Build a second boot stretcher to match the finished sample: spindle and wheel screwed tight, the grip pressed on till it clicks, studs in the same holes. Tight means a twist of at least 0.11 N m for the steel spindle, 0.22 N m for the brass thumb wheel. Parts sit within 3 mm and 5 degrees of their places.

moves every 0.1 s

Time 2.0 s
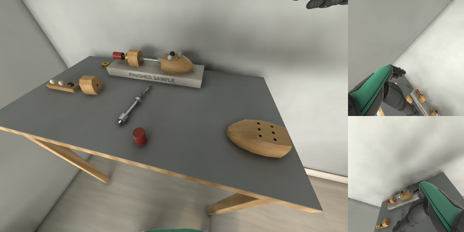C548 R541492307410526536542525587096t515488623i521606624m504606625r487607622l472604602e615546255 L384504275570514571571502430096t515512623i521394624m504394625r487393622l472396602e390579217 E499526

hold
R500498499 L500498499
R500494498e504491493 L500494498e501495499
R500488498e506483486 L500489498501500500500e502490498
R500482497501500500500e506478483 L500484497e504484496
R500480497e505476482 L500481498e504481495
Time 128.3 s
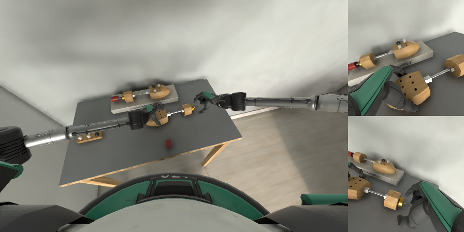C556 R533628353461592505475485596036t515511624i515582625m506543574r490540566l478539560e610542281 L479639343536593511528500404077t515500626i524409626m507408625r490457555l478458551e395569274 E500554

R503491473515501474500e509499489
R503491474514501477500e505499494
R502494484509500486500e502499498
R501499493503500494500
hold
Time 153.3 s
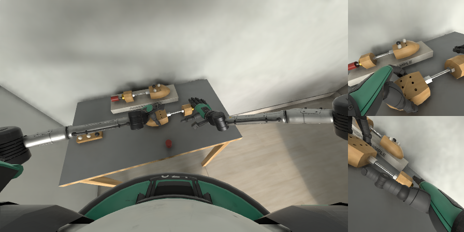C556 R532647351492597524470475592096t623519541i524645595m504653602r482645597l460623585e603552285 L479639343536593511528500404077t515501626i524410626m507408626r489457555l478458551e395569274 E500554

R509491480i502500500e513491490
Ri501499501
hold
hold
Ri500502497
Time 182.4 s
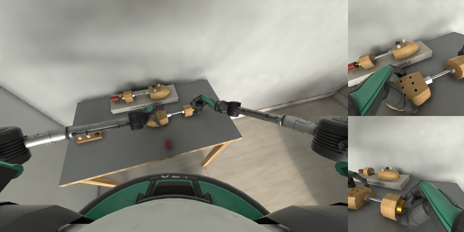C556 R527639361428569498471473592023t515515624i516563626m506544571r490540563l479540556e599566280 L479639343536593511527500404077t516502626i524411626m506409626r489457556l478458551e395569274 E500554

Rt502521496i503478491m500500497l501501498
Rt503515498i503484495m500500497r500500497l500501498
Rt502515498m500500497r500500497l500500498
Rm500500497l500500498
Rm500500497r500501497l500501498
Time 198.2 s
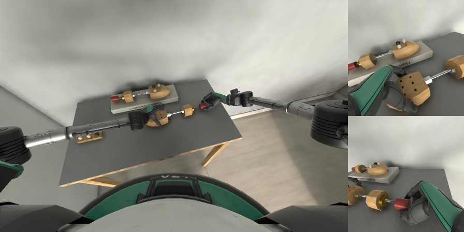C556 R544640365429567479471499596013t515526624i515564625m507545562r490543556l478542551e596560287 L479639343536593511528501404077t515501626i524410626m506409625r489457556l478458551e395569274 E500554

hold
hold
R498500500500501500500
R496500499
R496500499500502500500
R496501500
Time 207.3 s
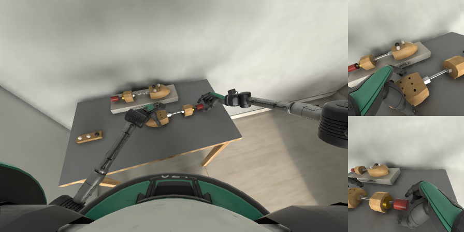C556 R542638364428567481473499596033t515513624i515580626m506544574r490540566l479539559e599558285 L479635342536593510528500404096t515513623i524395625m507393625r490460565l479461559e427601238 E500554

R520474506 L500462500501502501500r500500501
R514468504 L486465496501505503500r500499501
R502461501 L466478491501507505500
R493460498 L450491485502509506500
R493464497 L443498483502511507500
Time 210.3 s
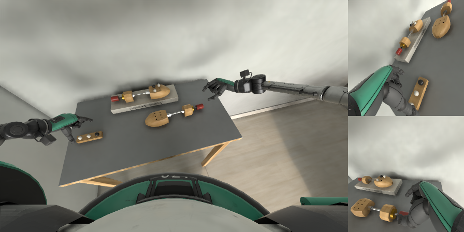C556 R544615365428567481473499596033t515513624i515580626m506544574r490540566l479539559e608543283 L392627316501600504464504407072t515512623i516394623m506456579r490460566l479461559e379556213 E500554

Lm500500495
Lt500498501i500502501
Lt500493502i499507502
Lt500489502i500511502
Lt500487501i500511501
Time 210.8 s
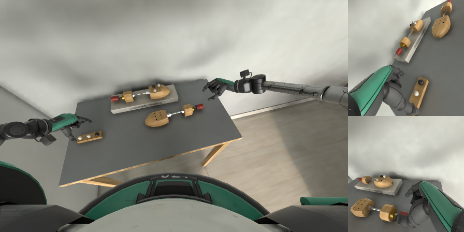C556 R544615365428567481473499596033t515513624i515580626m506544574r490540566l479539559e608543283 L392627316501600504464504407059t515504625i515403626m506456574r490460566l479461559e379556213 E500554

Lt500489498i500512496
Lt500492494i500510491
Lt500491488i500511484
Lt501489484i501510486
Lt501490487i501510491
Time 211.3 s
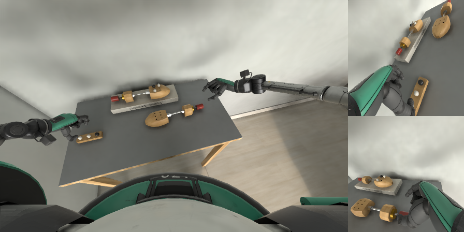C556 R544615365428567481473499596033t515513624i515580626m506544574r490540566l479539559e608543283 L392627316501600504464504407032t516486611i516422609m506456574r490460566l479461559e379556213 E500554

Lt501488493i502511497
Lt501490497i501506499
Lt500496499i500505500
Li500502500
Lt500501500
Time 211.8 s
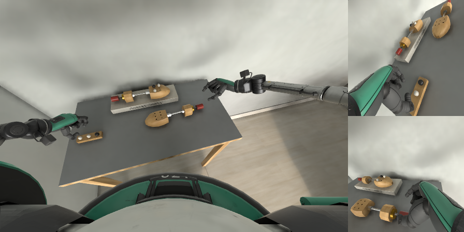C556 R544615365428567481473499596033t515513624i515580626m506544574r490540566l479539559e608543283 L392627316501600504464504407018t517477606i517431608m506457574r490460566l479461559e379556213 E500554

Lt500499500
Lt500500499i500501500
Lt500496499i501505498m500500499r500500499l500499499
Lt500499500i500501500m501500500r500500501l500499500
Lt500497500i500503499m500500499r500500499
Lt500500501i499498501m500500501r500500501l500500501
hold
L500500500
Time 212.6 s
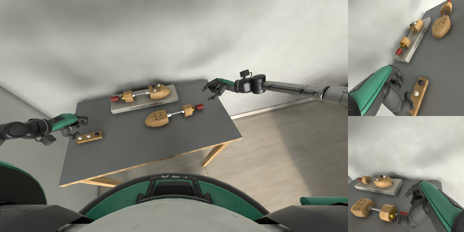C556 R544615365428567481473499596033t515513624i515580626m506544574r490540566l479539559e608543283 L392627316501600504464504407014t517474606i517433608m506457574r490460566l478461560e379556213 E500554

L498509500i500499500
L495521500
L494530500
L495533500
L497529500
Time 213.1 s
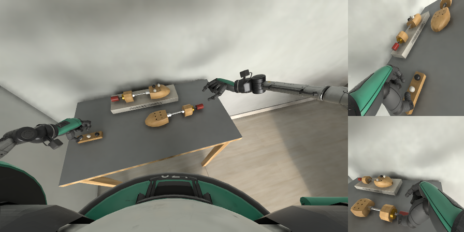C556 R544615365428567481473499596033t515513624i515580626m506544574r490540566l479539559e608543283 L390639317502600504464504407015t517475606i517432608m506457574r490460566l478461560e379558216 E500554

L498521500
L499512499
hold
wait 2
Lt501500501
hold
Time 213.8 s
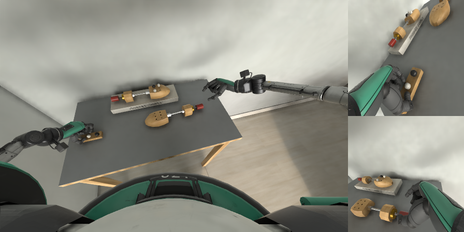C556 R544615365428567481473499596033t515513624i515580626m506544574r490540566l479539559e608543283 L390644317501600504464504407014t517474606i517432607m506457574r490460566l478461560e379561218 E500554

hold
L502500499t501496501i500504501
L503498499
L503498499t501496500i501505500
Li501506500
Lt500498500i501506500
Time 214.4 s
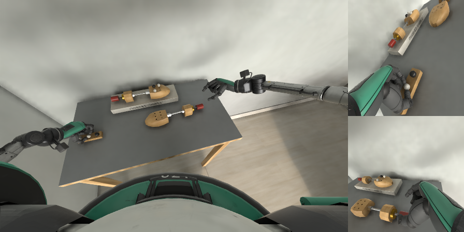C556 R544615365428567481473499596033t515513624i515580626m506544574r490540566l479539559e608543282 L391644316502600504464504407007t518469606i518437608m506457574r490460566l478461560e379560217 E500554

Lt500498500i501505500
Lt500497500i501506499
Lt500501499i500502498
Lt500498498i500503497m500500498r500500498l501500498
L500500500i500503498m500500497r500500497
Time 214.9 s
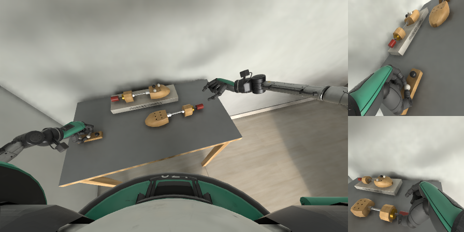C556 R544615365428567481473499596033t515513624i515580626m506544574r490540566l479539559e608543282 L391644316502600504464504407005t518469606i519442607m506457574r490460566l478461559e379560217 E500554

Lt500496499i500503499m500500497l501500497
Lm500500497r500500497
Li501504498m500500497r500500497l500500498
Lm500500497r500500497l500500498
Lm500500497r500500497l500500498
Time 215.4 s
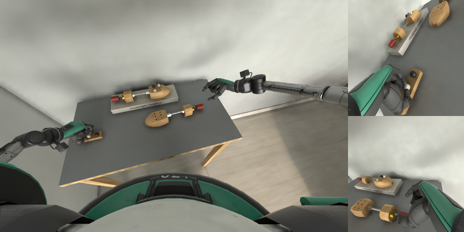C556 R544615365428567481473499596033t515513624i515580626m506544574r490540566l479539559e608543283 L391644317502600504464504407003t518467606i518441608m506457569r490460561l479461556e379560218 E500554

L500498500
L500496500m500500497r500499498l500499498e497495501
L500493500
L501492500
L501491500m500499499r499499499l500499499
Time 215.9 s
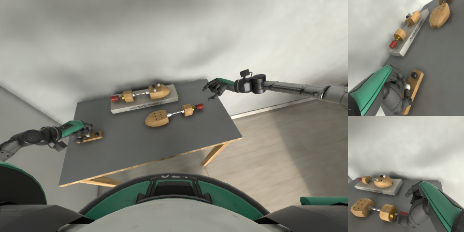C556 R544615365428567481473499596033t515513624i515580626m506544574r490540566l479539559e608543282 L391641316502600504464504407003t518467606i519441608m506456565r490459559l479460553e379558217 E500554

L501490500
L501485500
L505480501
L520483505
L536490509
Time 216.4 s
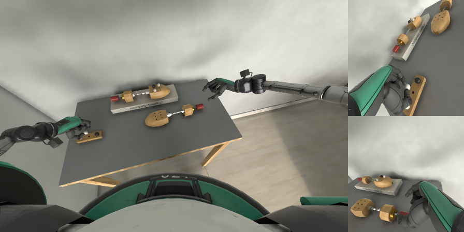C556 R544615365428567481473499596033t515513624i515580626m506544574r490540566l479539559e608543283 L394633317501600504464504407004t518467606i519441608m506456564r490458558l478459552e378556216 E500554

L550495513
L557496515
L560496515500500500500
L560496514e515534518
L561495514
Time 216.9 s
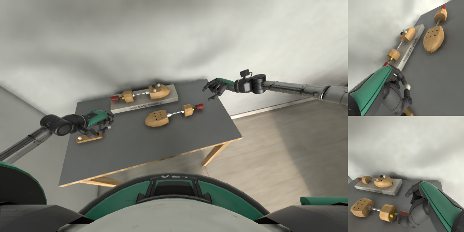C556 R544615365428567481473499596033t515513624i515580626m506544574r490540566l479539559e608543282 L423631324501600503464504407004t518467606i519441608m506456564r490458558l478459552e380565225 E500554

L562495515
L561495515500499500500
L561495516
L561495516
L560495515
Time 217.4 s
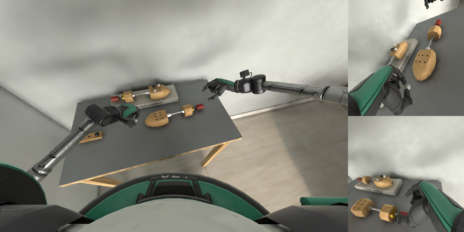C556 R544615365428567481473499596033t515513624i515580626m506544574r490540566l479539559e608543283 L455628333501600503465504407004t518467606i519441608m506456564r490458558l478459552e397586238 E500554

L555495513
L548497511
L533505508
L518512504
L506511501
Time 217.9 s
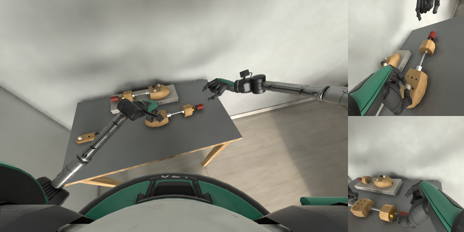C556 R544615365428567481473499596033t515513624i515580626m506544574r490540566l479539559e608543282 L476629338501600503464504407004t518467606i519441608m506456564r490458558l478459552e412595248 E500554

hold
hold
hold
hold
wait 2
L499501500
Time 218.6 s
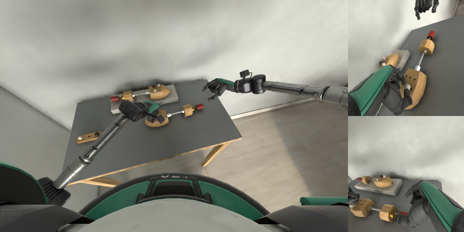C556 R544615365428567481473499596033t515513624i515580626m506544574r490540566l479539559e608543283 L477630338502600504464504407004t518467606i519441608m506456564r490458558l478459552e413595248 E500554

L499502500
L500503500
L500503500
L500503500
L500503500
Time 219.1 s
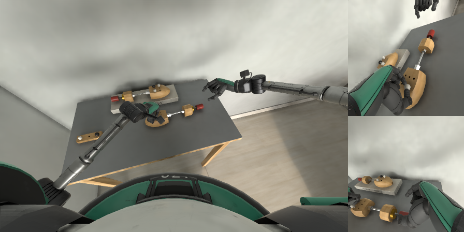C556 R544615365428567481473499596033t515513624i515580626m506544574r490540566l479539559e608543283 L477632338501600504464504407004t518467606i519441608m506456564r490458558l478459552e413595248 E500554

L500504499
L500504499
hold
hold
hold
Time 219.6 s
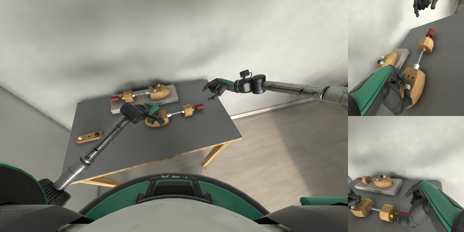C556 R544615365428567481473499596033t515513624i515580626m506544574r490540566l479539559e608543283 L477633338501600504464504407004t518467606i519441608m506456564r490458558l478459552e413595247 E500554

Lt501498498i500504499r500499499
hold
hold
hold
L500502501
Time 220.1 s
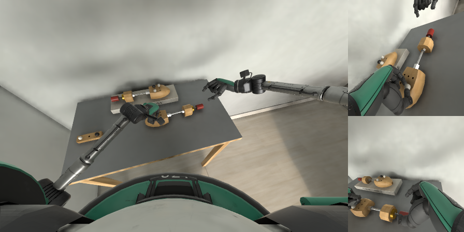C556 R544615365428567481473499596033t515513624i515580626m506544574r490540566l479539559e608543283 L477633338501600504464504407003t519467606i518441609m506456564r490458557l478459552e413595247 E500554

L500504501
L500505501
L500504501
L500503500
hold
hold
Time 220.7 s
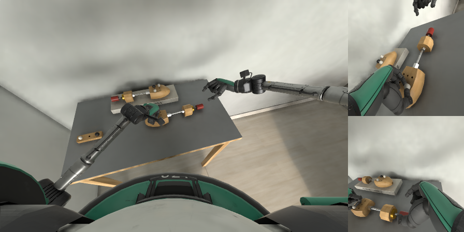C556 R544615365428567481473499596033t515513624i515580626m506544574r490540566l479539559e608543283 L477635338502600504464504407003t519467605i518441609m506456564r490458557l478459552e413595247 E500554

L500501501t499499500i500502499
L500500501t500500501i500501500
Lt500501500i500499500
L500500500t500502500i500498500
L500500500t500503500i500497500
L500499500t500503500i500497500
L500495500t499507501i499493499m500501504r500500502l500500502
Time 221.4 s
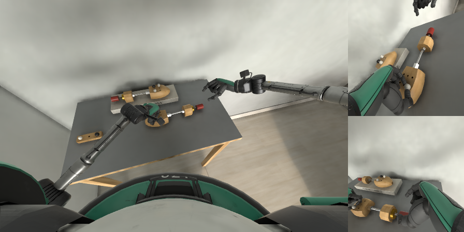C556 R544615365428567481473499596033t515513624i515580626m506544574r490540566l479539559e608543283 L477634338501600504464504407008t519470606i518438609m506456564r490458557l478459552e413595247 E500554

L500490500t499505500m500500506r500500504
L500483500t499502500i499496499m500500506r500501504l501502504
L497478500m500500505r500500504l500501503
L482482496m500501504r500500502l500500503
L464492491r500500502l500500502
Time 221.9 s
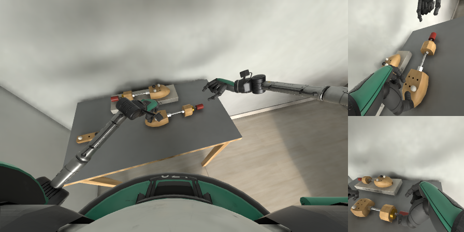C556 R544615365428567481473499596033t515513624i515580626m506544574r490540566l479539559e608543282 L474626338501600504465504407014t518474606i517432608m506456573r490458563l478460557e410594248 E500554

L449501486r500500502
L442503484
L439504484r500501501l501500501
L439504484r500501501
L439504485
